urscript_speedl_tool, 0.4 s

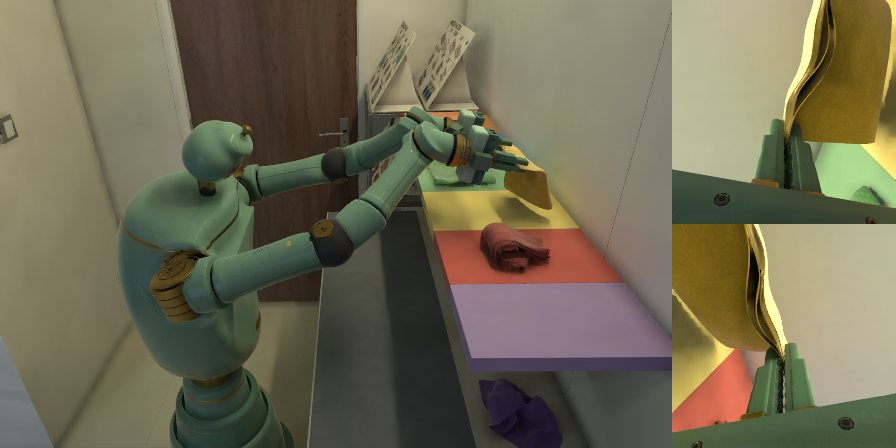R 373 406 961, 97 24 -2, 24 -97 0, 4. L 375 405 1075, 97 23 -2, -23 97 1, 3. Base. Camera 1767, -2 49 87, 100 3 0

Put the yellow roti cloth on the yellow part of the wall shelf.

speedl(in_tool([-0.002, -0.078, -0.004, 0.08, 0.00, 0.00]), a=5) # right
rq_move(246) # right
speedl(in_tool([-0.001, 0.076, -0.003, -0.08, 0.00, 0.00]), a=5) # left
rq_move(246) # left
set_base([0.000, 0.000, 0.000])
